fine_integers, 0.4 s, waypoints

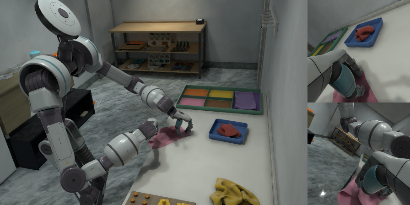R 476 113 65, 1 42 -91, 3 91 42, 0, tips 17 60 149, 26 66 154, 6 63 152. L 654 203 25, -2 -1 -100, -82 -57 2, 31, tips 21 -33 153, 30 -83 155, 6 -83 154. Base. Camera 842 -1306 1024, -21 87 -45, 98 20 -7
47646,11335,6465,422,30639,6780,0,1742,5962,14913,2584,6570,15423,628,6269,15203,65446,20307,2512,27664,-14439,-191,3055,2131,-3250,15341,2990,-8342,15479,585,-8349,15420,0,0,0

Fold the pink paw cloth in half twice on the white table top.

47640,11334,6473,585,30658,6612,0,2445,7911,13996,2888,4510,14516,607,5891,15030,65505,20290,1755,27667,-14452,-149,3057,2117,-3256,15344,2988,-8411,15510,589,-8278,15425,-5,-8,-1
